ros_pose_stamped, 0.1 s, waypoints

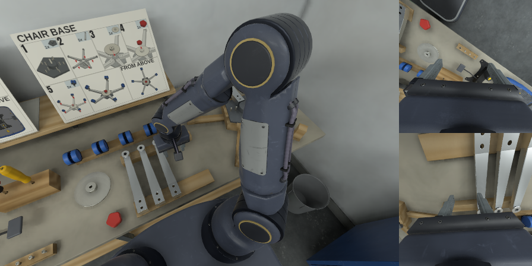R 382 -88 900, 9 0 -100, 1 100 0, 54. L 227 424 1083, 0 0 -100, -48 88 0, 110. Base. Camera 36 -30 1507, 51 -24 -82, -43 -90 0
right_pose: {position: {x: 0.3822, y: -0.0882, z: 0.9002}, orientation: {x: 0.004, y: 0.999, z: 0.000, w: 0.047}}
right_gripper: {position: 0.0538}
left_pose: {position: {x: 0.2275, y: 0.4241, z: 1.0832}, orientation: {x: -0.249, y: 0.969, z: 0.000, w: 0.002}}
left_gripper: {position: 0.1100}
base: {forward: 0.0000, left: 0.0000, turn_left: 0.000}

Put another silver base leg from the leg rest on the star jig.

right_pose: {position: {x: 0.3498, y: -0.0397, z: 0.8652}, orientation: {x: -0.001, y: 0.999, z: 0.001, w: 0.054}}
left_pose: {position: {x: 0.2280, y: 0.4240, z: 1.0825}, orientation: {x: -0.243, y: 0.970, z: 0.000, w: -0.001}}
base: {forward: 0.0002, left: -0.0001, turn_left: -0.001}
